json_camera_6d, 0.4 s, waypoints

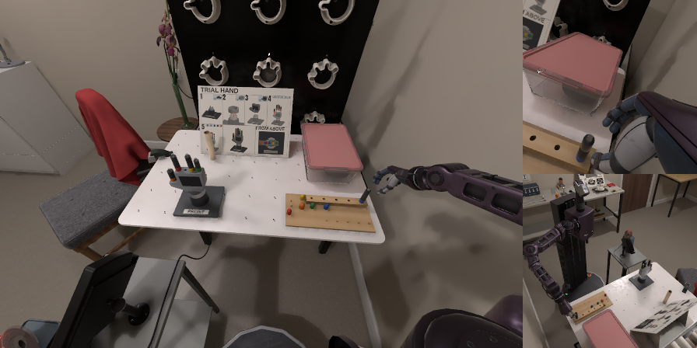R 385 41 648, -33 60 73, 22 -70 68, 34, tips 13 16 104, 20 62 105, 6 63 105, -9 34 55, -18 32 50. Base. Head -14 46. Camera 613, 0 -70 -72
{"arm": {"position": [0.385, 0.041, 0.648], "rotation": [-0.919, -0.381, -0.100, 0.216, -0.700, 0.681], "gripper": 0.034, "thumb": [0.013, 0.016, 0.104], "index": [0.020, 0.062, 0.105], "middle": [0.006, 0.063, 0.105], "ring": [-0.009, 0.034, 0.055], "little": [-0.018, 0.032, 0.050]}, "base": [0.000, 0.000, 0.000], "head": [-0.239, 0.800]}

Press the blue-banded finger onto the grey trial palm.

{"arm": {"position": [0.381, 0.043, 0.653], "rotation": [-0.918, -0.384, -0.098, 0.220, -0.699, 0.680], "gripper": 0.032, "thumb": [0.013, 0.018, 0.104], "index": [0.020, 0.060, 0.105], "middle": [0.006, 0.060, 0.105], "ring": [-0.009, 0.034, 0.055], "little": [-0.018, 0.032, 0.050]}, "base": [0.000, 0.000, 0.000], "head": [-0.238, 0.800]}
